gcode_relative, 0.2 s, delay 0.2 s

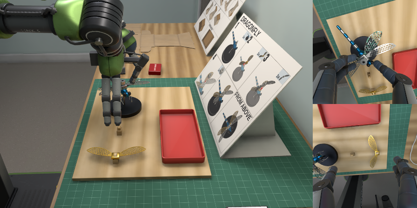R 492 -226 158, 0 0 -100, -1 -100 0, 126, tips 0 -75 146, 12 74 147, -12 74 147. L 499 -37 125, -1 -1 -100, 94 -33 0, 39, tips 0 29 145, 12 -27 146, -12 -27 146. Base. Camera 569 -835 544, 3 84 -54, 100 -4 0

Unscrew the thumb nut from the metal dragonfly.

T2 G91 G1 X0.3 Y-0.7 Z-3.2 A0.0 B0.0 C0.0 S28.6
